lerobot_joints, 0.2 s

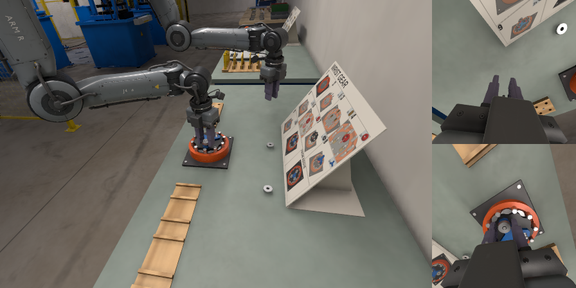R joints -7 3 -48 94 46 -86 112, 290 -29 74, 1 0 -100, -94 35 -1, 32. L joints 15 1 4 76 -33 -91 -16, 507 237 120, 0 0 -100, -70 -71 0, 24. Torso joints 680. Base. Camera 467 -615 506, -19 78 -59, 98 18 -7
{"right_j1.pos": -6.6, "right_j2.pos": 3.0, "right_j3.pos": -47.6, "right_j4.pos": 93.9, "right_j5.pos": 45.7, "right_j6.pos": -85.6, "right_j7.pos": 112.2, "right_grip.pos": 34, "left_j1.pos": 14.6, "left_j2.pos": 0.7, "left_j3.pos": 4.1, "left_j4.pos": 76.5, "left_j5.pos": -32.6, "left_j6.pos": -91.3, "left_j7.pos": -16.4, "left_grip.pos": 25, "t1.pos": 680.3, "forward.pos": 0.0, "left.pos": 0.0, "turn_left.pos": 0.0}

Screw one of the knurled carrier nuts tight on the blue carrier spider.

{"right_j1.pos": -7.4, "right_j2.pos": 4.8, "right_j3.pos": -46.0, "right_j4.pos": 95.6, "right_j5.pos": 33.2, "right_j6.pos": -86.0, "right_j7.pos": 96.8, "right_grip.pos": 34, "left_j1.pos": 14.6, "left_j2.pos": 0.7, "left_j3.pos": 4.1, "left_j4.pos": 76.5, "left_j5.pos": -32.6, "left_j6.pos": -91.3, "left_j7.pos": -16.4, "left_grip.pos": 25, "t1.pos": 680.3, "forward.pos": 0.1, "left.pos": -0.1, "turn_left.pos": 0.0}
